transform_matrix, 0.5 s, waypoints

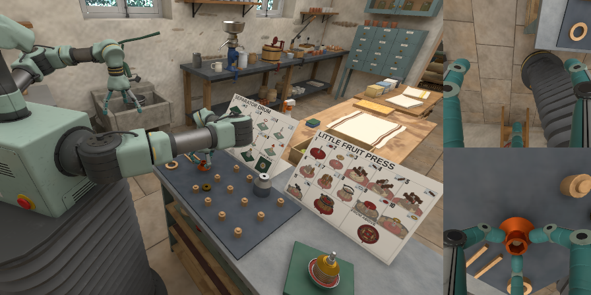R 495 -299 898, 0 0 -100, -94 33 0, 38, tips 0 -27 133, 23 14 132, -23 13 133. L 496 90 1125, 0 0 -100, 0 -100 0, 142, tips 0 82 147, 71 -41 147, -71 -41 147. Base. Camera -293 -593 1550, 81 22 -55, 28 -96 4
right matrix: -0.333 -0.943 -0.003 0.495 -0.943 0.333 0.002 -0.299 -0.001 0.003 -1.000 0.898; gripper: 0.038; thumb: 0.000 -0.027 0.133; index: 0.023 0.014 0.132; middle: -0.023 0.013 0.133
left matrix: 1.000 0.001 -0.002 0.496 0.001 -1.000 0.002 0.090 -0.002 -0.002 -1.000 1.125; gripper: 0.142; thumb: 0.000 0.082 0.147; index: 0.071 -0.041 0.147; middle: -0.071 -0.041 0.147
base: 0.000 0.000 0.000

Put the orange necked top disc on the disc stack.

right matrix: -0.340 -0.940 0.012 0.495 -0.940 0.340 -0.002 -0.298 -0.002 -0.012 -1.000 0.898; gripper: 0.009; thumb: 0.000 -0.018 0.132; index: 0.015 0.009 0.132; middle: -0.015 0.009 0.132
left matrix: 1.000 0.001 -0.001 0.496 0.001 -1.000 0.001 0.090 -0.001 -0.001 -1.000 1.125
